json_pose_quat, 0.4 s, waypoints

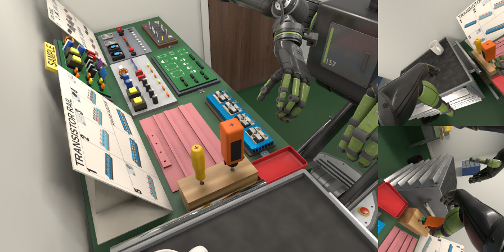R 440 71 1020, 62 0 -79, 8 99 6, 76, tips 15 1 125, 21 92 125, 4 93 126, -13 93 122, -28 93 108. L 458 289 1124, 0 0 -100, -100 0 0, 96, tips 15 12 123, 21 -106 124, 4 -106 125, -13 -107 122, -28 -104 102. Base. Camera 814 425 1431, -30 -67 -68, -87 49 -10
{"right": {"position": [0.440, 0.071, 1.020], "rotation": [0.326, 0.050, 0.944, 0.015], "gripper": 0.076, "thumb": [0.015, 0.001, 0.125], "index": [0.021, 0.092, 0.125], "middle": [0.004, 0.093, 0.126], "ring": [-0.013, 0.093, 0.122], "little": [-0.028, 0.093, 0.108]}, "left": {"position": [0.458, 0.289, 1.124], "rotation": [0.002, 0.707, -0.707, 0.000], "gripper": 0.096, "thumb": [0.015, 0.012, 0.123], "index": [0.021, -0.106, 0.124], "middle": [0.004, -0.106, 0.125], "ring": [-0.013, -0.107, 0.122], "little": [-0.028, -0.104, 0.102]}, "base": [0.000, 0.000, 0.000]}

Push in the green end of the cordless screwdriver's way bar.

{"right": {"gripper": 0.045, "thumb": [0.071, 0.084, 0.087], "index": [0.026, 0.137, 0.104], "middle": [0.004, 0.142, 0.112], "ring": [-0.016, 0.133, 0.108], "little": [-0.036, 0.112, 0.097]}, "left": {"rotation": [0.001, 0.707, -0.707, 0.000]}}
